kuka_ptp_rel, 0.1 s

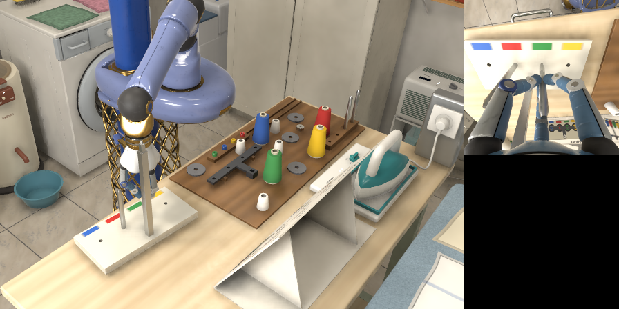R joints 39 51 -31 71 27 65 -125, 374 -480 101, 0 0 -100, 61 79 0, 6, tips 0 -9 146, 10 6 146, -11 6 146. Torso joints 594. Base. Camera 1094 -1110 916, -47 65 -59, 79 61 4

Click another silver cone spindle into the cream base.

PTP_REL {A1 -0.26, A2 0.17, A3 -0.42, A4 0.41, A5 0.49, A6 -0.32, A7 -0.38}
GRIP(0.0)
